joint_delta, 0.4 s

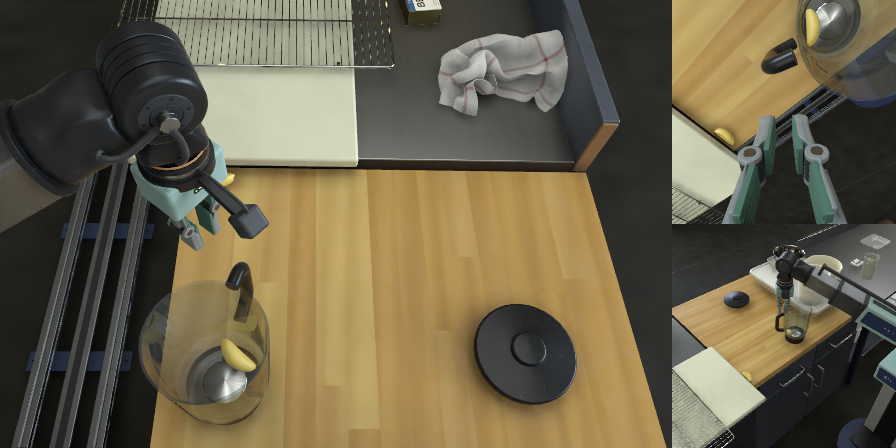R joints 65 108 90 92 0 -108 63, 305 -554 235, 1 0 -100, -78 63 0, 15. Torso joints 680. Base. Camera -13 -676 792, 50 -5 -86, -2 -100 5

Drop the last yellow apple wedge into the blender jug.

R417455510510498546746568 B500500500
